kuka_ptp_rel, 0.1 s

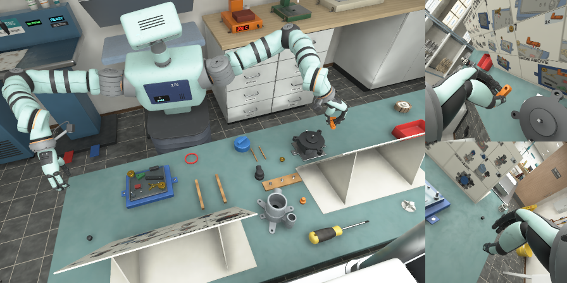R joints 118 100 -94 116 -109 67 -162, 528 -317 154, 0 0 -100, 99 17 0, 35, tips 12 16 105, 18 63 105, 3 63 106. L joints 94 123 -83 109 102 -101 123, 393 609 131, 1 1 -100, -16 -99 -1, 9, tips 13 -29 104, 18 -51 105, 3 -51 105. Torso joints 156. Base. Camera 973 164 738, -67 0 -74, 9 99 -8

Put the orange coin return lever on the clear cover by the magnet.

R: GRIP(35.0)
L: PTP_REL {A1 -0.10, A2 -0.54, A3 1.56, A4 3.30, A5 0.70, A6 -0.94, A7 1.15}
L: GRIP(0.0)
